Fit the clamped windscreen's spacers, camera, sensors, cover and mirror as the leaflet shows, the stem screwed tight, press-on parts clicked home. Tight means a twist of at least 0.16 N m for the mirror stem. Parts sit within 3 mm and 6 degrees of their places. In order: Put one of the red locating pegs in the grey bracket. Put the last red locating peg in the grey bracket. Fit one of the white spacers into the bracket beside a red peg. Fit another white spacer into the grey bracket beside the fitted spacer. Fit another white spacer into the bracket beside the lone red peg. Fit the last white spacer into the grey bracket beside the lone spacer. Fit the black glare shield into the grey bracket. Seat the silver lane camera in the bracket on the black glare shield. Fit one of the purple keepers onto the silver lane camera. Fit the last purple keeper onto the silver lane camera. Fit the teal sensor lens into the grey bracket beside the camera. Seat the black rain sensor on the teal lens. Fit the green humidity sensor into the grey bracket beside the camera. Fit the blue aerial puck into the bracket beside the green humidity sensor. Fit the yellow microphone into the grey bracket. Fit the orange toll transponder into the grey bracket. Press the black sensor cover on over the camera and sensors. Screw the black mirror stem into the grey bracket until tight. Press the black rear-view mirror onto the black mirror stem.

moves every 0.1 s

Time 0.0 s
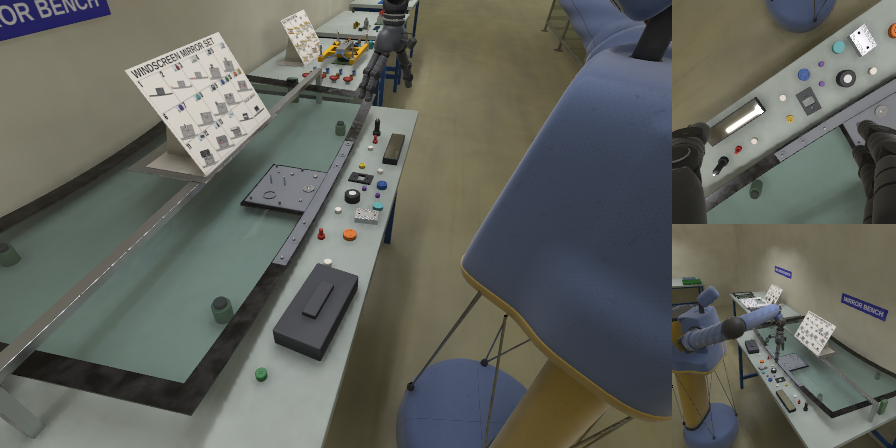C540 R541601536500600500420500440152t500408677i515590678m485590678e648506555

R500499498
R500497498
R500493498e500496501
R500487498e500490501
R499481498e500484501
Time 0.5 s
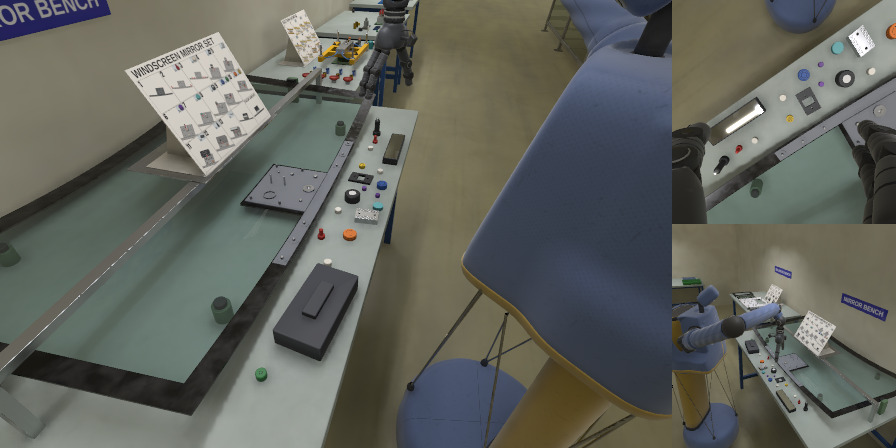C540 R541598536500600500420500440152t500408677i515590678m485590678e648504555

R499477498e500482501
R500472499e501479500
R500474499e501480501
R500475498e500480501
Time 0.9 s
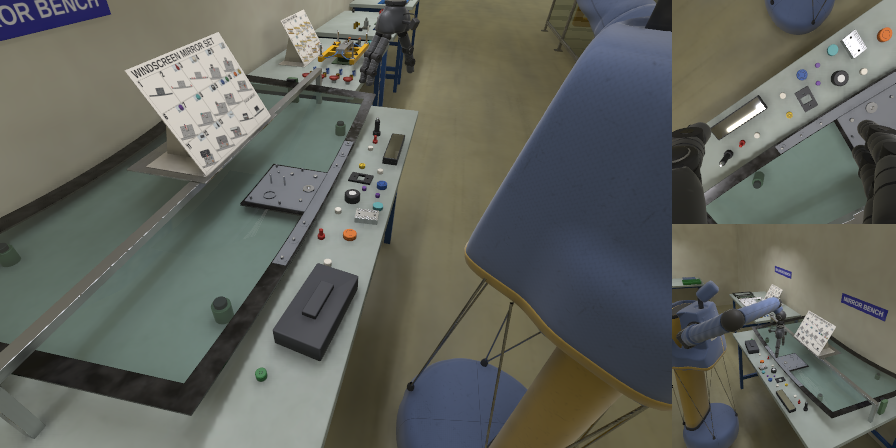C540 R541588537500600500420500440152t500408677i515590678m485590678e648495555

R500478498e500481501
R500479498e500482501
R499481498e500483502
R499479498e500482502
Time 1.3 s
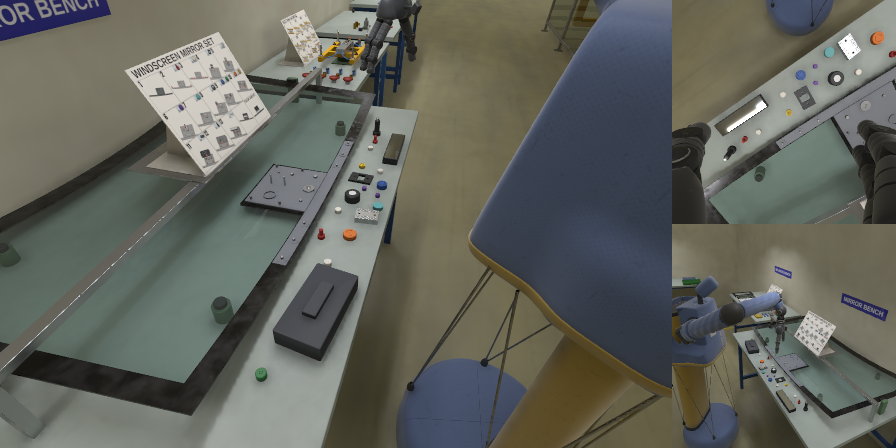C540 R541579536500600500420500440152t500408677i515590678m485590678e648486555

R500478498e500481501
R500478498e501481501
R500478498e500482501
R500479499e500483502
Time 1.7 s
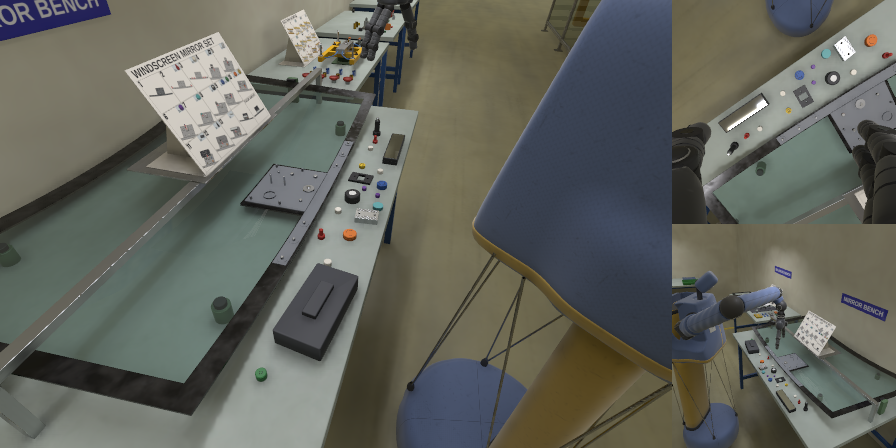C540 R541570536500600500420500440152t500408677i515590678m485590678e648477555

R500478499e500481502
R500477498e500479501
R499477498e500480501
R499478498e500482501
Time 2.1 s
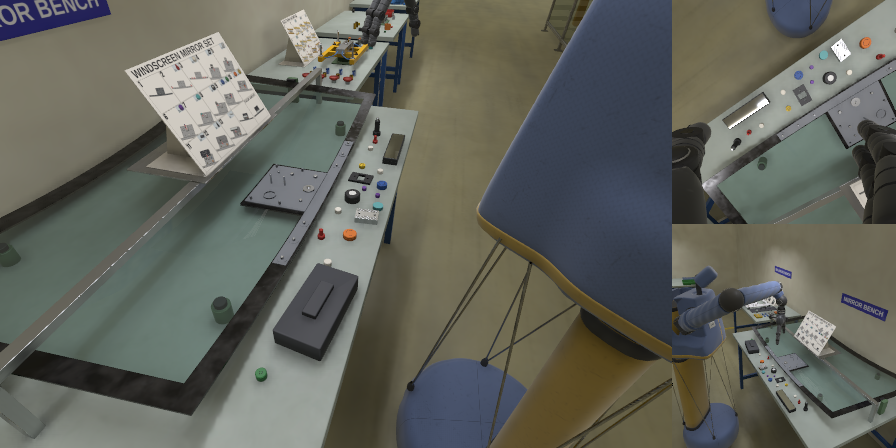C540 R541561537500600500420500440152t500408677i515590678m485590678e648468555

R500479498e500483502
R500481498e500483502
R500486498e500485503
R500491498
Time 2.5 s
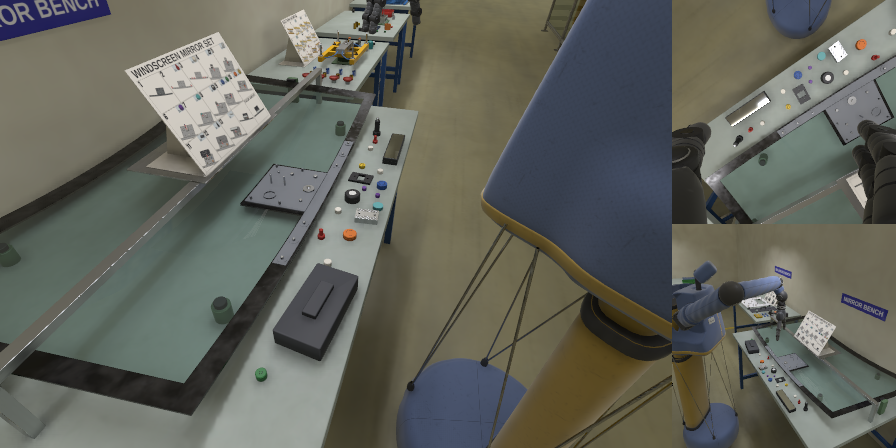C540 R541554537500600500420500440152t500408677i515590678m485590678e648460555

hold
hold
hold
hold
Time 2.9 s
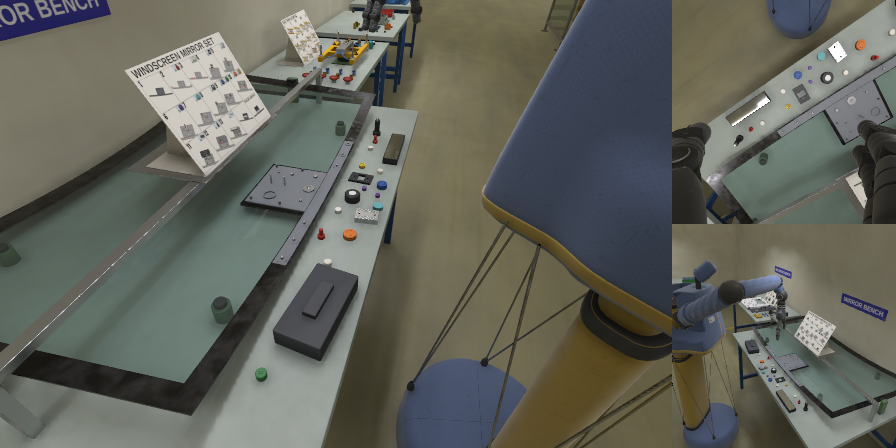C540 R541553537500600500420500440152t500408677i515590678m485590678e648459555

hold
B499500502
B497502510
B495505522
B491507535
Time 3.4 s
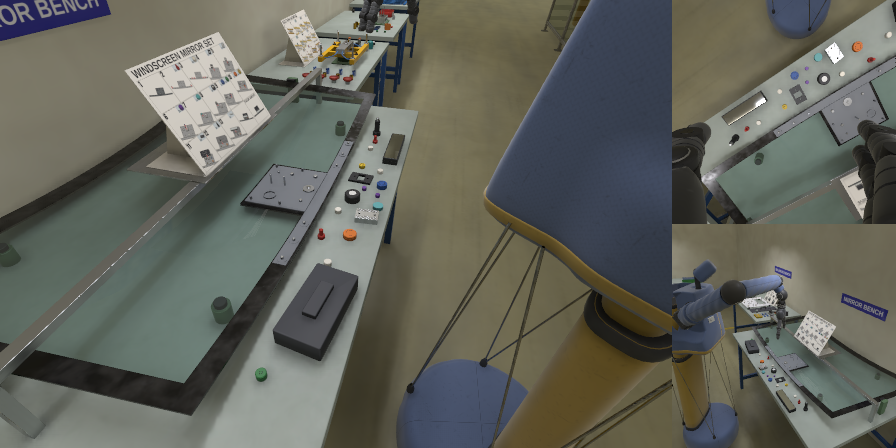C540 R537553533500600500422500438152t500408677i515590678m485590678e642459554

B488508546
B485510556
B483513565
B481514572
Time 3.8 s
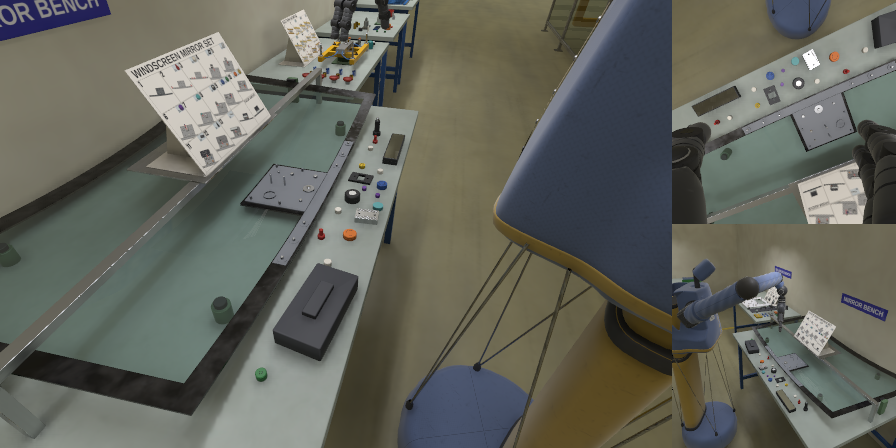C540 R515553509500600500432500426152t500408677i515590678m485590678e616459547

B479514577
B478514580
B478515580
B479515579
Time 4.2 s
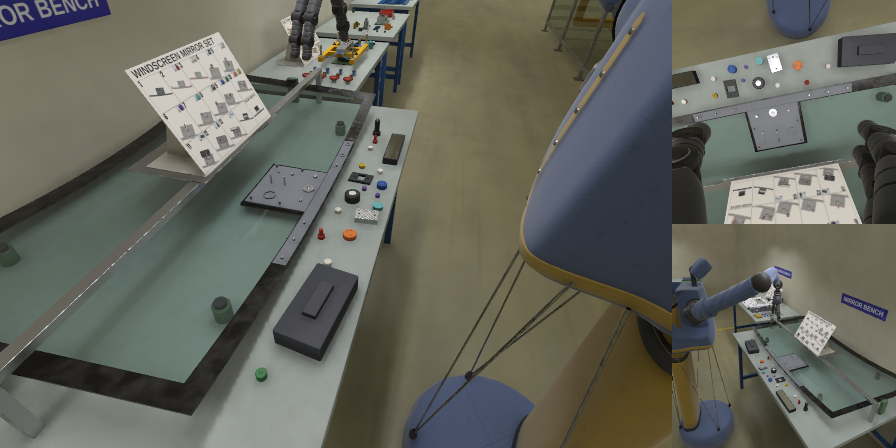C540 R490553470500600500451500413152t500408677i515590678m485590678e580459530

B480514574
B482513568
B484511561
B487509551
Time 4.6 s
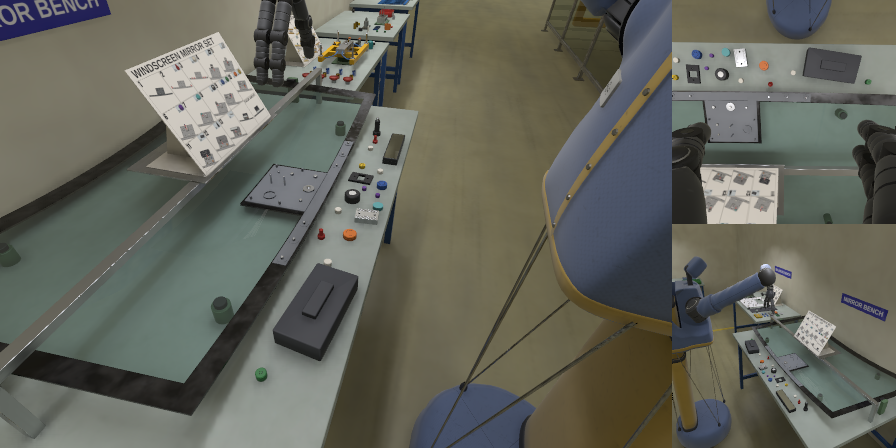C540 R477553431500600501469501405152t500408677i515590678m485590678e553459509

B489508541
B492506528
B496503516
hold
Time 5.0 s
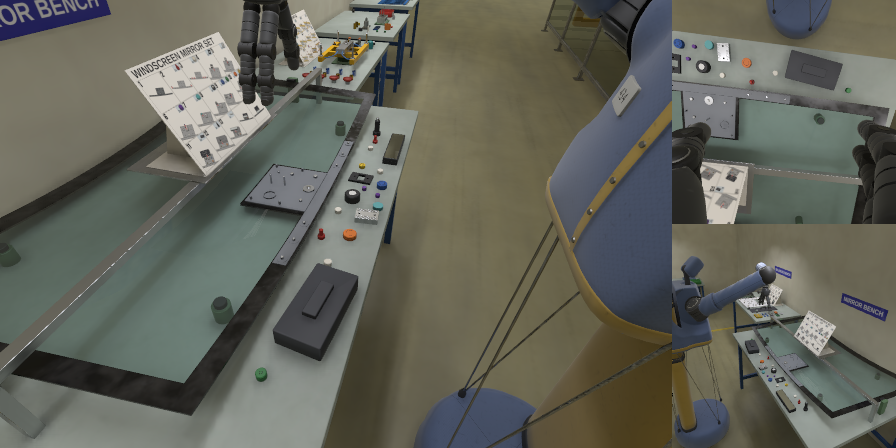C540 R473553413500600501478501402152t500408677i515590678m485590678e542459497

hold
hold
hold
hold
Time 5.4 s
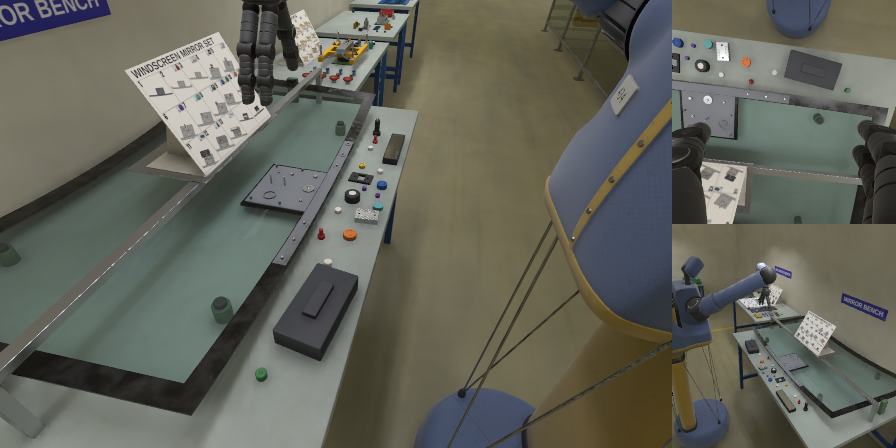C540 R473553414500600500478500402152t500408677i515590678m485590678e542459497

hold
R501499499
hold
hold
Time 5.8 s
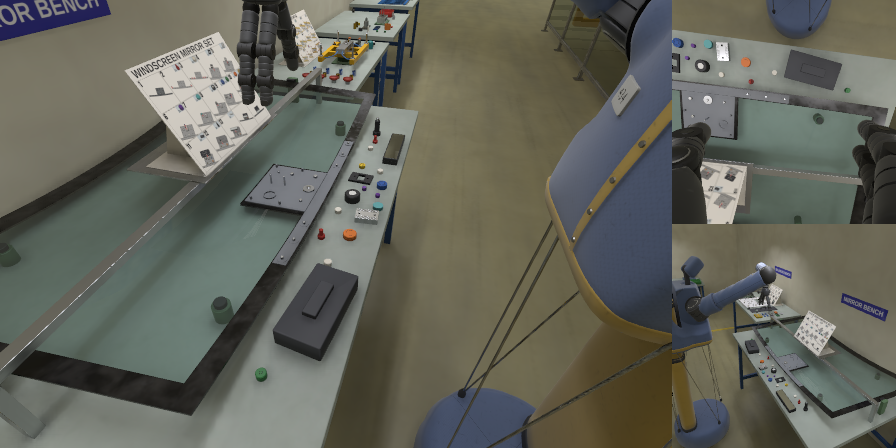C540 R473553414500600500478500402152t500408677i515590678m485590678e542459497

hold
hold
hold
hold
hold
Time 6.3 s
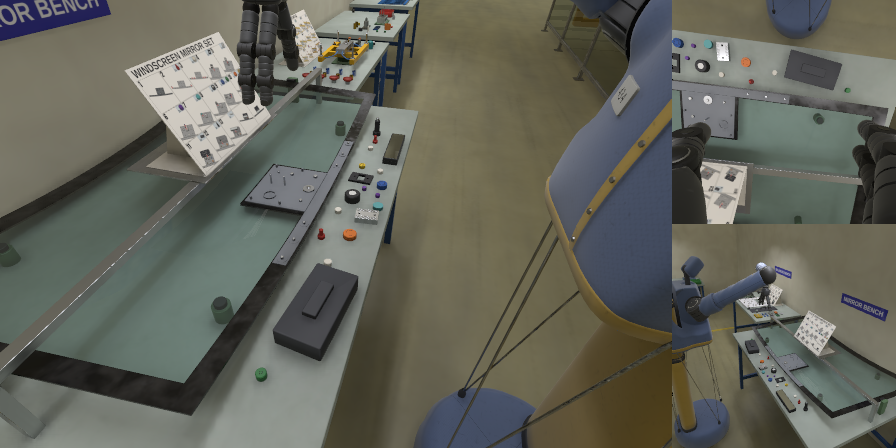C540 R473553414500600500478500402152t500408677i515590678m485590678e542459497

R502500501t500504500i500496500m500496500e503499502
R504503504t500512500i500488500m500488500e507495503
R506512508500499500500e511490504
R507523512t500510499i500490499m500490499e514487504
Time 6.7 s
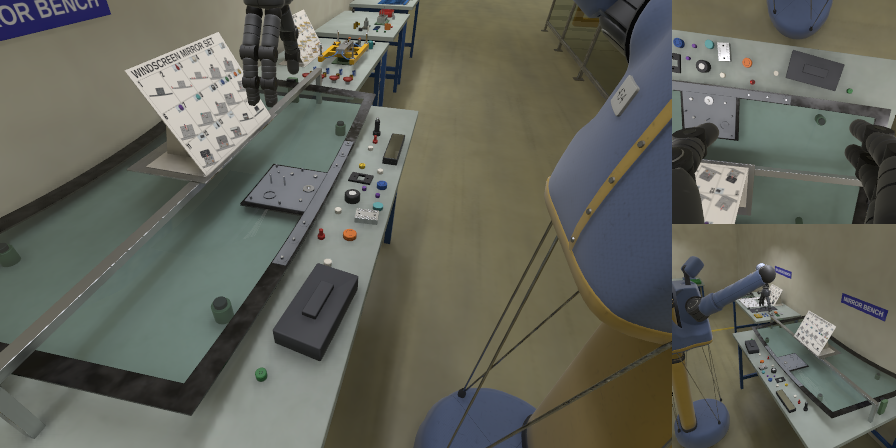C540 R474556416500600500478500402138t500419677i515580679m485580679e545456498

R508531514500499500500t500507499i500489499m500489499e514488504
R508536516t500507500i500489500m500489500e509500509
R508537516500499501500t500506500i500488500m500488500e504513515
R508538517500498501500t500507500i500487500m500487500e501522519
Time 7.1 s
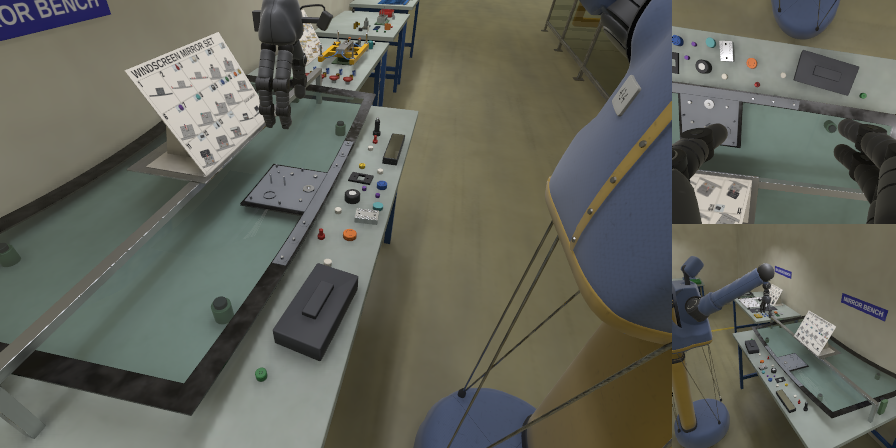C540 R477571423500600501480501402116t500427677i515566678m485566678e548455501

R508538516t500507500i500488500m500488500e499524519
R508538515500499500500t500508500i500488500m500488500e499524518
R509537514500499500500t500509500i500488499m500488499e499524516
R509537514t500509500i500488495m500488495
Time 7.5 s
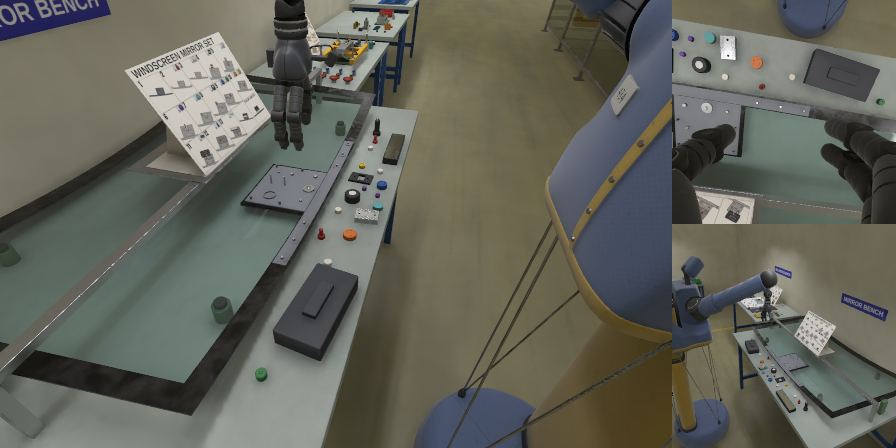C540 R480588430501600500482500402091t500437677i515551678m485551678e548464507

R508538514500499501500t500509500i500488489m500488489e499533520
R507538514500498501500t500510500i500487484m500487484
R507539515t500510500i500489488m500489488
R507538514500499500500t500512492i500490493m500490493
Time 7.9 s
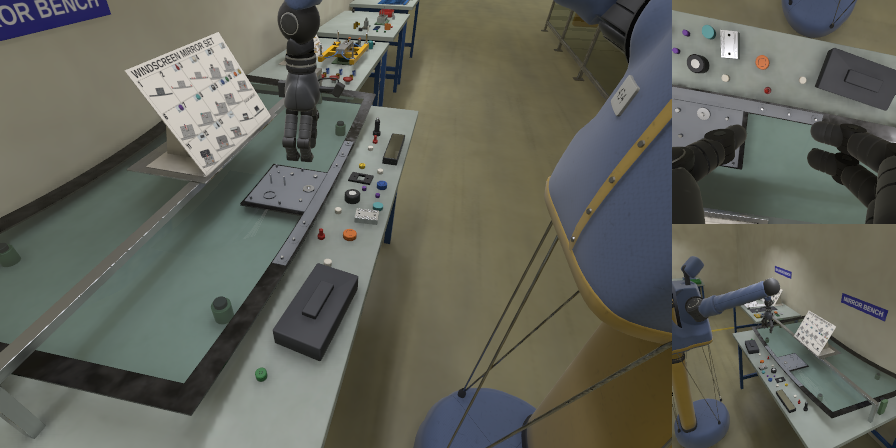C540 R483604437500600500484500401062t500449677i515534662m485534662e547477514

R508540513500499500500t500512487i500492498m500492498e499525511
R507539512t500512483i500495499m500495499
R506539510500499501500t500511489i500497500m500497500
R505540510500498501500t500508495
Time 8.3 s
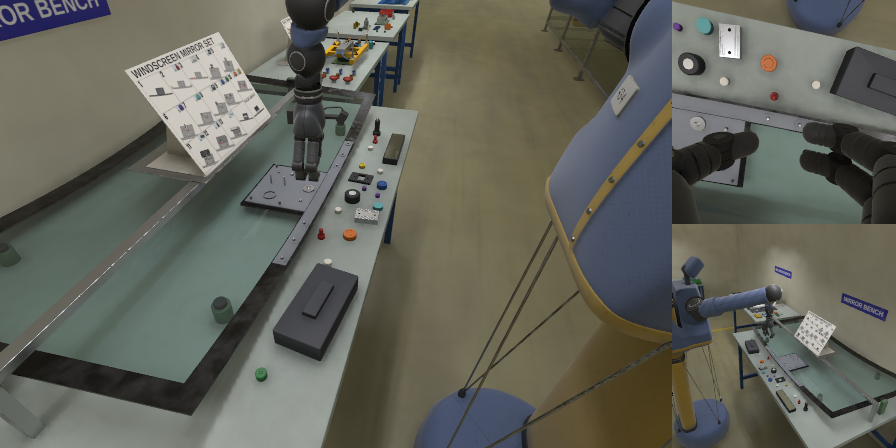C540 R486621442500600500485500401039t500465660i515527660m485527660e547487518

R505540510t500507499e497526507
R505540509t500498503e496526505
R505540507500499500500t500499501i500497499m500497499e499539511
R505541506500498500500t500503499i500499500m500499500e500545512
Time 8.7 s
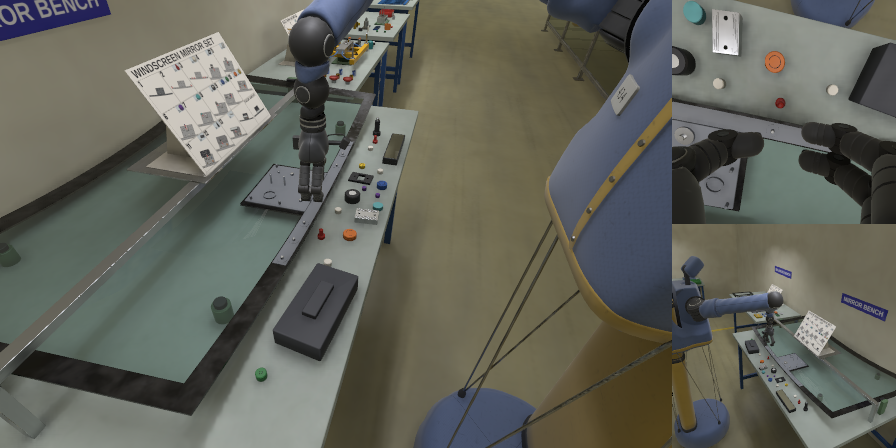C540 R488639446501600500487500401035t500468660i515525660m485525660e545499521

R503541505
R502541503501499501500i500501500m500501500
R502538501501499501500e498539504
R501532500e501539505
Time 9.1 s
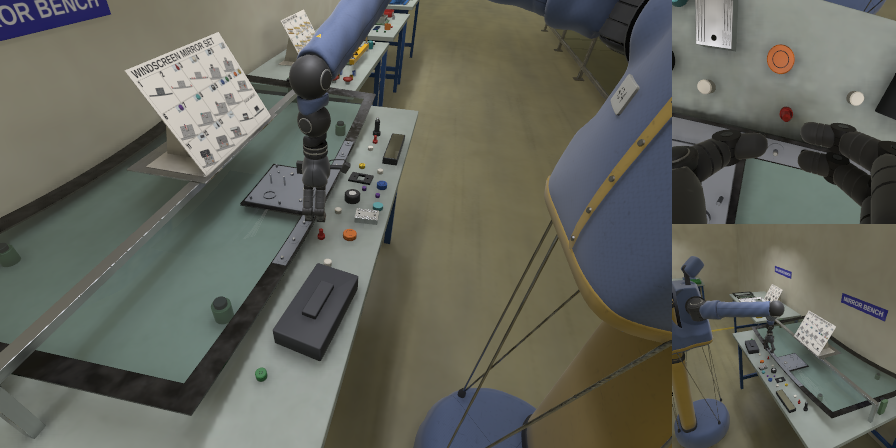C540 R488657448501600501489501401030t500473658i515525660m485525660e543515522

R502524500
R501515500
R501508499
hold
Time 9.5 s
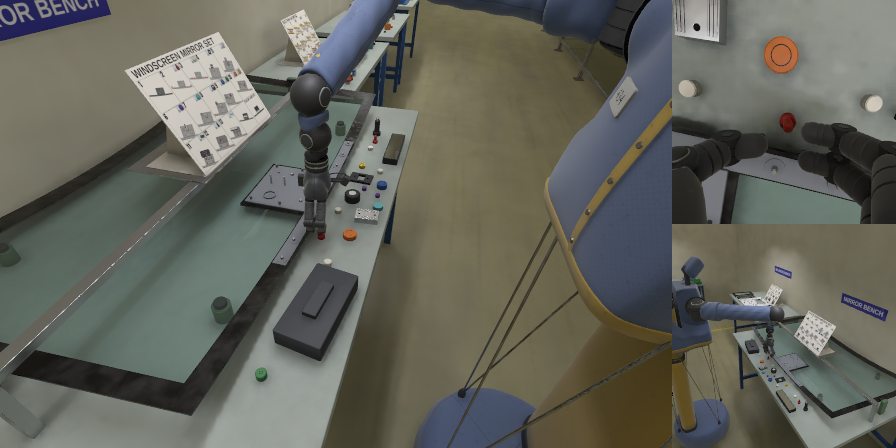C540 R489665449500600501489501401030t500473658i515525660m485525660e543522523

hold
hold
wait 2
R501498498
R501497497
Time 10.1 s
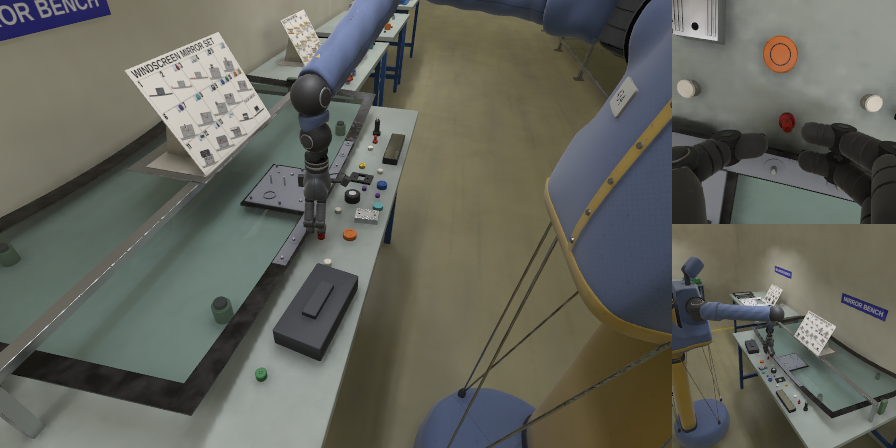C540 R489665449500600501489501401030t500473658i515525660m485525660e543522523

R501497497
hold
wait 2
R502500499
R504501499
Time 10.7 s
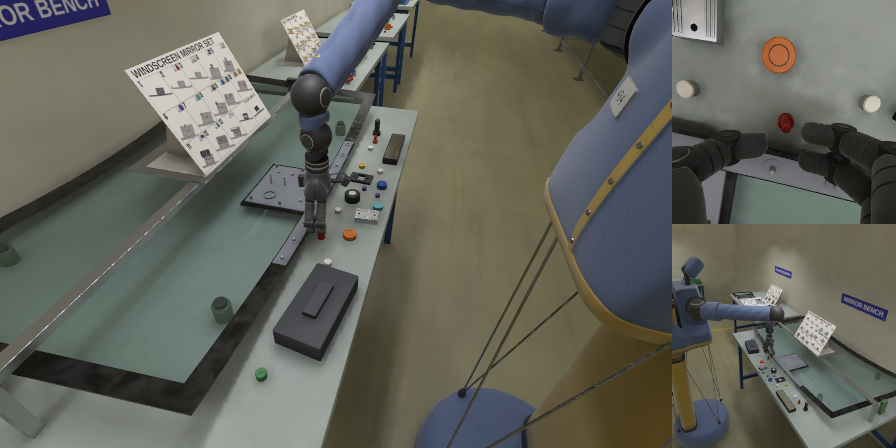C540 R489665448500600501489501401030t500473658i515525660m485525660e543522523

R505502499499499500500
R504503499
R503504499
R502505499
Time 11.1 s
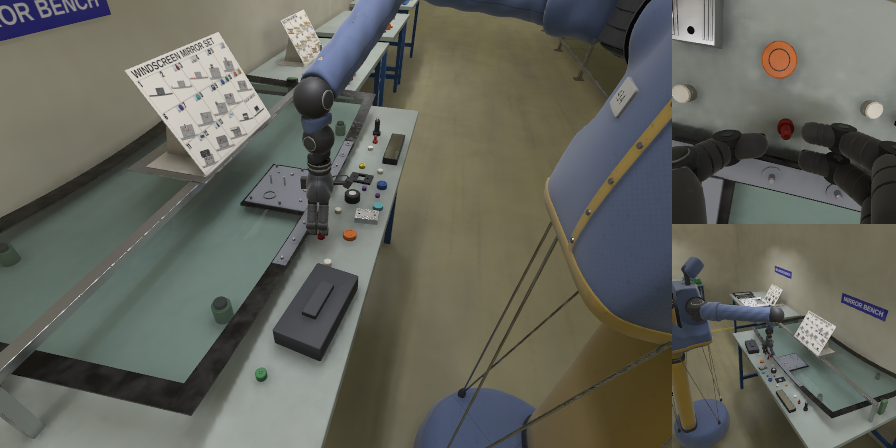C540 R490667448500600500490500400030t500473658i515525660m485525660e544523524

R501505499
R500504499
R500504499
R501504499
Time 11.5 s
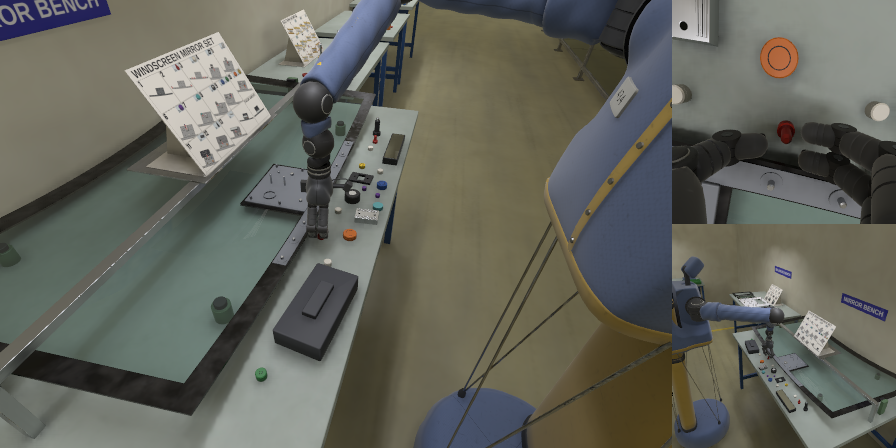C540 R490670448500600500490500400030t500473658i515525660m485525660e543525523

R501504499
R501504499
R501505499
R501505499
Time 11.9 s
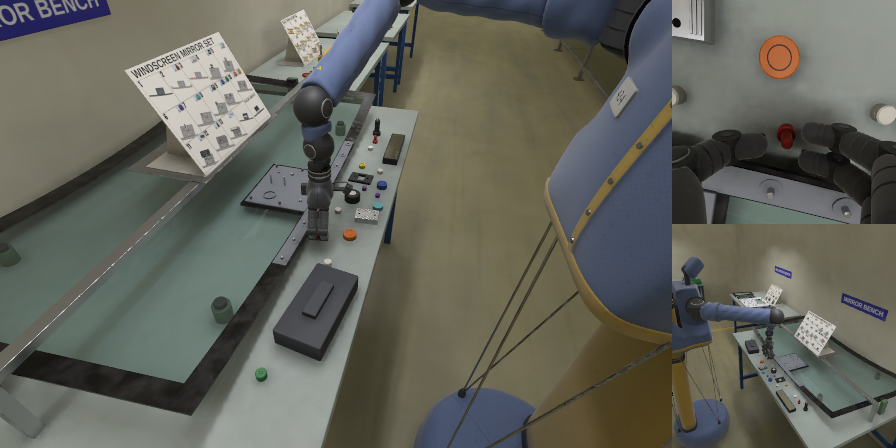C540 R490672448500600500490500400030t500473658i515525660m485525660e543527523

R501505499
R500504499
R500504498e497502499
R500504498
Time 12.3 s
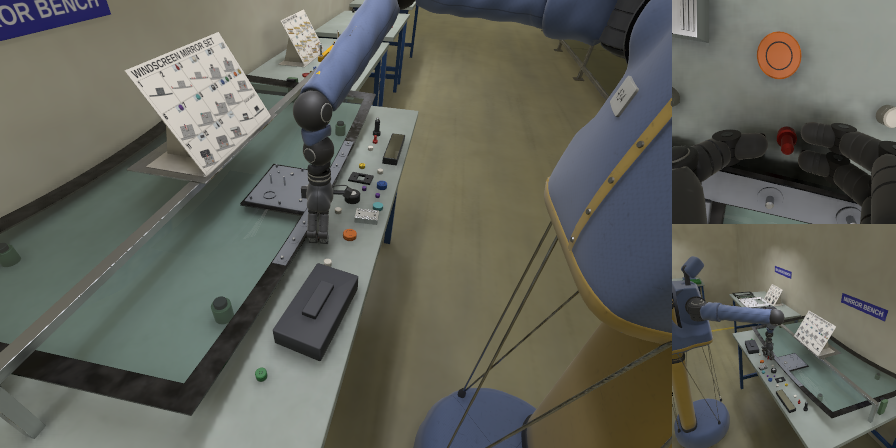C540 R490675448500600500490500400030t500473658i515525660m485525660e542528523

R501504498
R501505499
R501504499
R501505499
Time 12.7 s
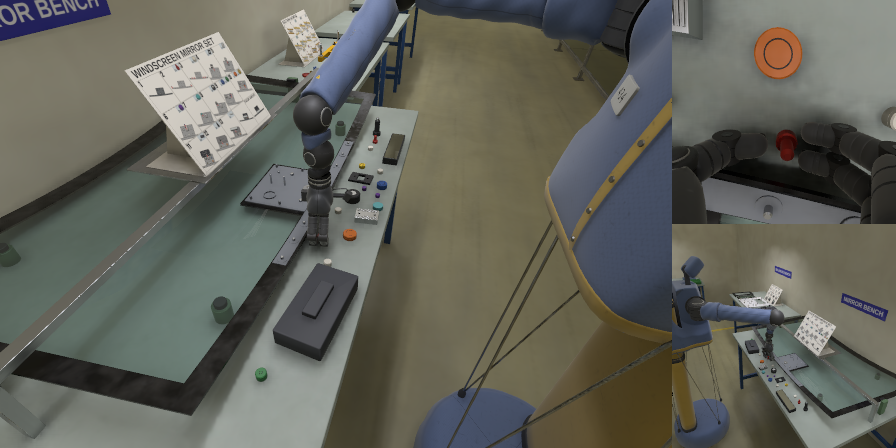C540 R490677448500600500490500400030t500473658i515525660m485525660e542529522

R501505499
R501504499
R501498499
Rt500500501
